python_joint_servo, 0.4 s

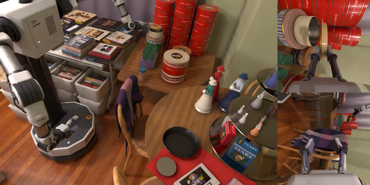R joints 78 25 80 -112 76 87, 420 -239 759, 4 95 -31, 1 31 95, 60. L joints 122 64 94 3 67 -119, 513 774 988, 53 82 -21, 12 17 98, 17. Torso joints 729. Camera 1000 -760 1671, -25 69 -68, 93 37 4
right.servo_j([1.359, 0.443, 1.391, -1.949, 1.334, 1.514])
right.gripper.move(0.060)
left.servo_j([2.121, 1.117, 1.641, 0.052, 1.172, -2.082])
left.gripper.move(0.017)
torso.move(0.729)

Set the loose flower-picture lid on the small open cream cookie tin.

left.servo_j([2.054, 1.058, 1.524, 0.179, 1.118, -2.043])
left.gripper.move(0.000)
